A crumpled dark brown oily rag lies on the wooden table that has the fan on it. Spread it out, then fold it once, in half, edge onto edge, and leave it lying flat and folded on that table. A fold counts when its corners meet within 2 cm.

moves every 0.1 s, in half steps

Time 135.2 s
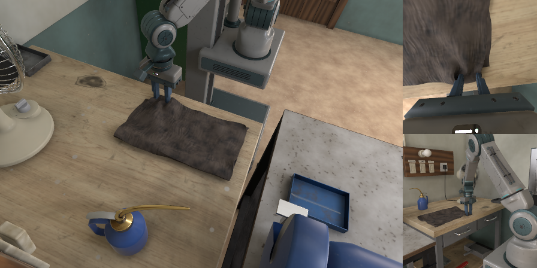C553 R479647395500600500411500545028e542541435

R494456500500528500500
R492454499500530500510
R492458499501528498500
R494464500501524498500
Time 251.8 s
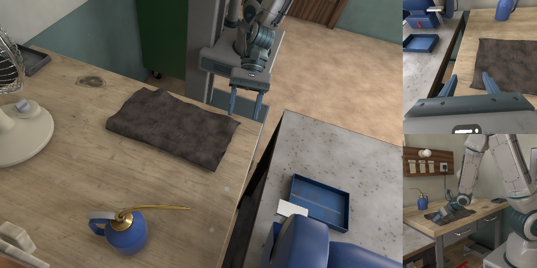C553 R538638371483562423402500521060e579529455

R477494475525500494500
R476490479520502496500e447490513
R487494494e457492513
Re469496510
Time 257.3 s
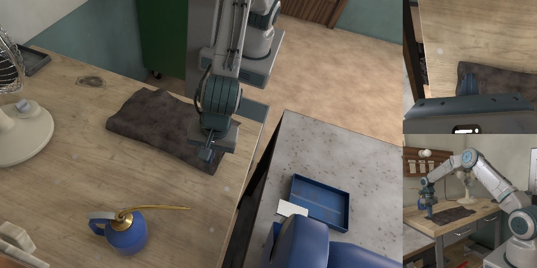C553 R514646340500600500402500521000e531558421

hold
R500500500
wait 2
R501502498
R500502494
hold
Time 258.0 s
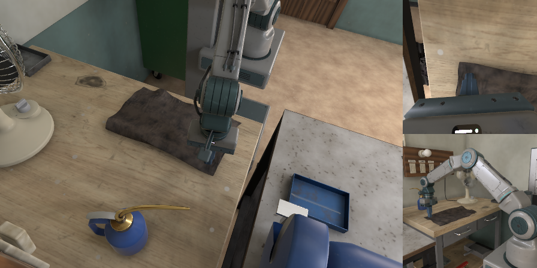C553 R514647339500600500402500521000e531559420

hold
hold
R501502498
R500502494
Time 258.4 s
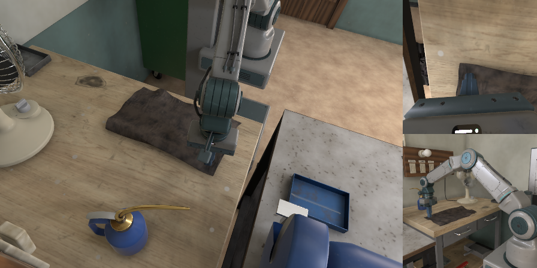C553 R514647339500600500402500521000e531559420

R499502496e492508497
hold
hold
hold
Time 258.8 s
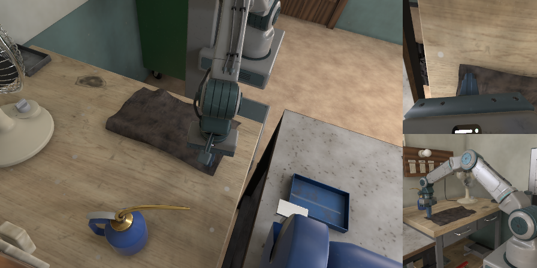C553 R514647338500600500402500521000e530560420

R501502496
R500502494
hold
hold
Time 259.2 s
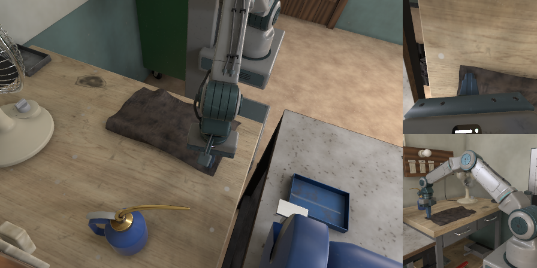C553 R514647337500600500402500521000e530561419

R500500500
hold
R500496500
R501476503
R505456510500502500500
R511454529500512500500
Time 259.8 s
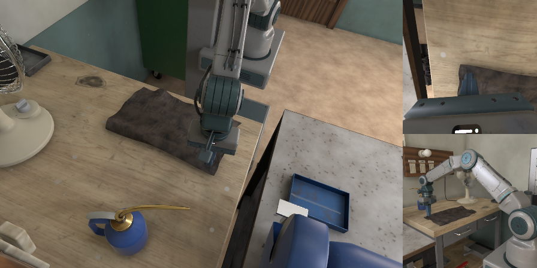C553 R514643338500600500402500522000e531559421

R518470551500524500500
R526486566500532500500
R530494574501536498500
R531498576501538498500
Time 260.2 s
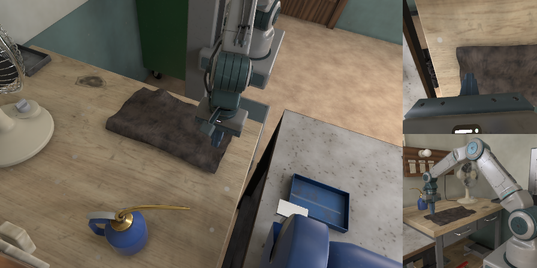C553 R519639350500600499409500541000e536547430

R529500576500538500500
R530502574502538501500e525456549
R527506569502534501500
R516518546501522498500
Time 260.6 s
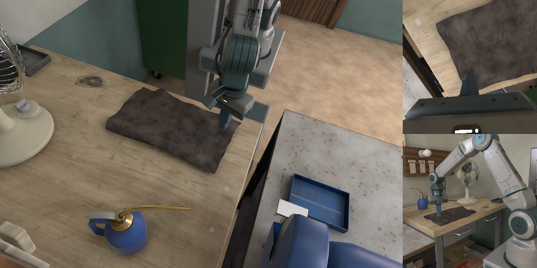C553 R525639365499600500423500564000e541538441

R510528520501510498500
R501522504
hold
R500500500
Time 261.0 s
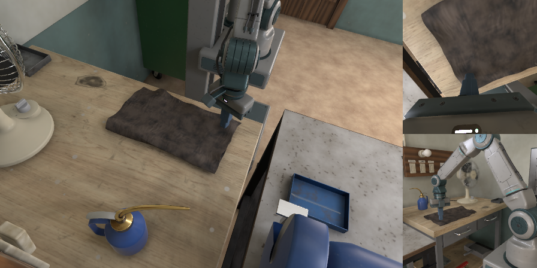C553 R526643368500600500426500567000e541538441

hold
hold
hold
R500506500
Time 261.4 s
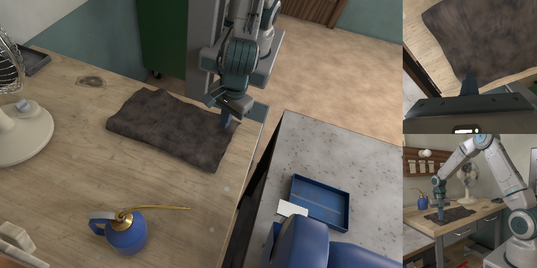C553 R526643368500600500426500567000e541538441

R500514500
R500518500
R500518500
hold
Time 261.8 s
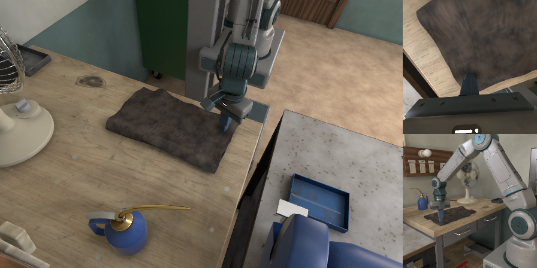C553 R526647368500600500426500567000e541539439

R502504501
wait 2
R501500498
R503502497
hold
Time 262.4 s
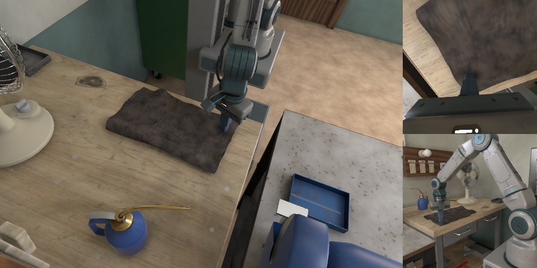C553 R526647368500600500426500567000e541539439

hold
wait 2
R503500499
R503500497
hold
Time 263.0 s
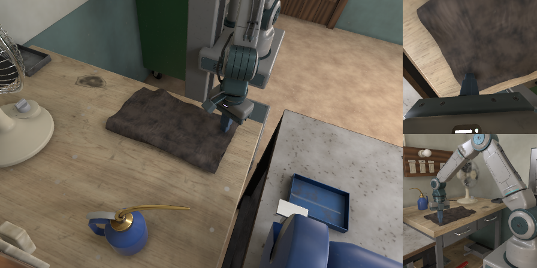C553 R527647367500600500426500567000e541539439

hold
hold
R503500499
R505500498
hold
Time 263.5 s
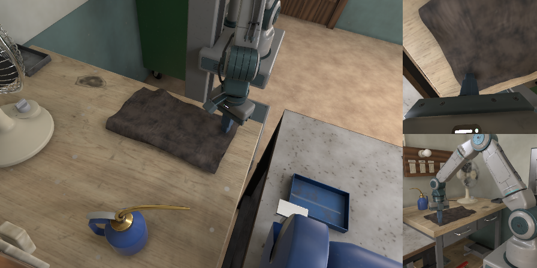C553 R527647367500600500426500567000e541539438

hold
hold
R503500499
R503500497
hold
